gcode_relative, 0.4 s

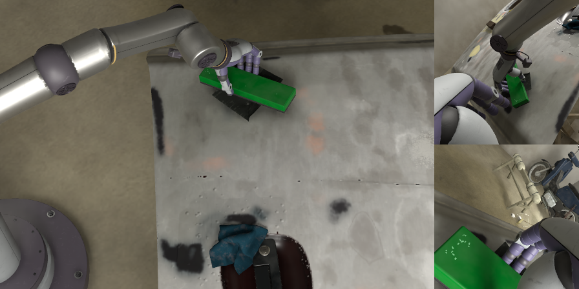R 750 9 804, 17 -11 -98, 62 78 2, 56, tips 17 15 137, 26 87 138, 5 87 138, -15 87 134. L 472 165 1019, 0 0 -100, -88 47 0, 106, tips 17 12 136, 28 -115 137, 5 -116 138, -18 -116 134. Camera 526 -1063 2122, 9 56 -82, 98 -18 -2

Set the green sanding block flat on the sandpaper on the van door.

T1 G91 G1 X0.2 Y0.0 Z-9.9 A0.0 B0.0 C0.0 S41.1
